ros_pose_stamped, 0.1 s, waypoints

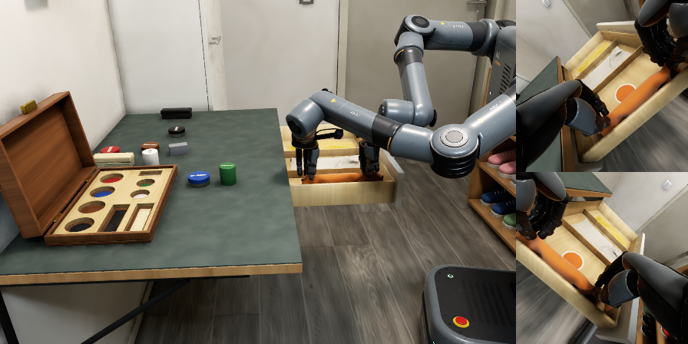R 462 125 762, 0 3 -100, 37 -93 -3, 0, tips 20 40 123, 24 56 125, 6 54 123, -14 60 121. L 623 166 761, -1 3 -100, -13 99 3, 0, tips 20 -40 123, 24 -56 124, 6 -55 123, -14 -59 121. Base. Camera 470 1317 1296, 24 -88 -41, -97 -24 -4
right_pose: {position: {x: 0.4621, y: 0.1253, z: 0.7620}, orientation: {x: -0.982, y: -0.186, z: 0.000, w: 0.013}}
right_gripper: {position: 0.0000}
right_thumb: {thumb_x: 0.0203, thumb_y: 0.0398, thumb_z: 0.1231}
right_index: {index_x: 0.0243, index_y: 0.0562, index_z: 0.1247}
right_middle: {middle_x: 0.0056, middle_y: 0.0539, middle_z: 0.1233}
right_ring: {ring_x: -0.0137, ring_y: 0.0598, ring_z: 0.1212}
left_pose: {position: {x: 0.6230, y: 0.1664, z: 0.7605}, orientation: {x: 0.065, y: -0.998, z: -0.013, w: 0.002}}
left_gripper: {position: 0.0000}
left_thumb: {thumb_x: 0.0199, thumb_y: -0.0397, thumb_z: 0.1228}
left_index: {index_x: 0.0243, index_y: -0.0561, index_z: 0.1239}
left_middle: {middle_x: 0.0056, middle_y: -0.0545, middle_z: 0.1233}
left_ring: {ring_x: -0.0136, ring_y: -0.0589, ring_z: 0.1214}
base: {forward: 0.0000, left: 0.0000, turn_left: 0.000}

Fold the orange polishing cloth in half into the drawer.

right_pose: {position: {x: 0.4643, y: 0.1157, z: 0.7508}, orientation: {x: -0.982, y: -0.186, z: 0.001, w: 0.031}}
right_thumb: {thumb_x: 0.0208, thumb_y: 0.0439, thumb_z: 0.1219}
right_index: {index_x: 0.0237, index_y: 0.0529, index_z: 0.1228}
right_middle: {middle_x: 0.0056, middle_y: 0.0530, middle_z: 0.1229}
right_ring: {ring_x: -0.0141, ring_y: 0.0597, ring_z: 0.1213}
left_pose: {position: {x: 0.6251, y: 0.1569, z: 0.7504}, orientation: {x: 0.065, y: -0.997, z: -0.034, w: 0.007}}
left_thumb: {thumb_x: 0.0206, thumb_y: -0.0435, thumb_z: 0.1216}
left_index: {index_x: 0.0237, index_y: -0.0532, index_z: 0.1229}
left_middle: {middle_x: 0.0056, middle_y: -0.0534, middle_z: 0.1228}
left_ring: {ring_x: -0.0140, ring_y: -0.0588, ring_z: 0.1214}
base: {forward: -0.0004, left: 0.0000, turn_left: 0.000}
